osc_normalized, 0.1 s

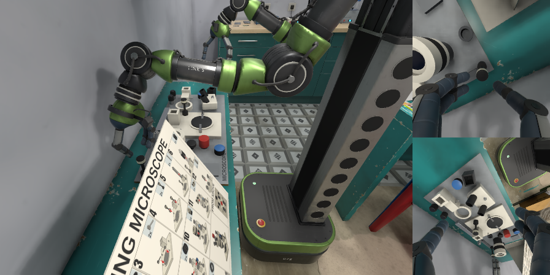R 412 -244 1009, 14 29 -95, -89 45 1, 110, tips 0 -64 146, 12 63 147, -12 63 147. L 625 280 909, 0 0 -100, 57 82 0, 38, tips 0 28 145, 12 -27 146, -12 -27 146. Base. Camera 394 696 1279, 6 -78 -62, -100 -6 -2

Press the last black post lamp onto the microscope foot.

[-0.023, -0.023, 0.013, 0.006, -0.005, -0.011, -0.74, 0.000, 0.000, 0.000, 0.000, 0.000, 0.000, 0.000, 0.000, 0.000, 0.000, 0.000, 0.000, 0.000, 0.000, 0.000, 0.40, 0.000, 0.000, 0.000, 0.000, 0.000, 0.000, 0.000, 0.000, 0.000, 0.000, 0.000, 0.000]
